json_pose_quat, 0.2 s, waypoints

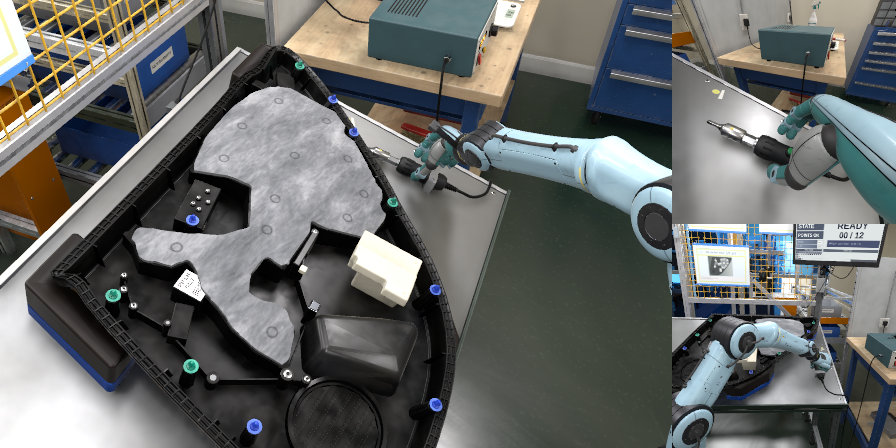R 840 -524 915, 55 3 -84, 9 -100 3, 54, tips 18 20 148, 28 92 149, 8 93 149, -12 48 78, -25 46 71. Camera 601 593 1830, 26 -66 -70, -93 -38 0
{"arm": {"position": [0.840, -0.524, 0.915], "rotation": [0.001, 0.957, 0.046, 0.285], "gripper": 0.054, "thumb": [0.018, 0.020, 0.148], "index": [0.028, 0.092, 0.149], "middle": [0.008, 0.093, 0.149], "ring": [-0.012, 0.048, 0.078], "little": [-0.025, 0.046, 0.071]}}

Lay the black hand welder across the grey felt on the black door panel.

{"arm": {"position": [0.847, -0.523, 0.895], "rotation": [0.001, 0.957, 0.046, 0.286], "gripper": 0.052, "thumb": [0.018, 0.022, 0.148], "index": [0.028, 0.090, 0.149], "middle": [0.007, 0.092, 0.149], "ring": [-0.011, 0.048, 0.079], "little": [-0.024, 0.046, 0.071]}}
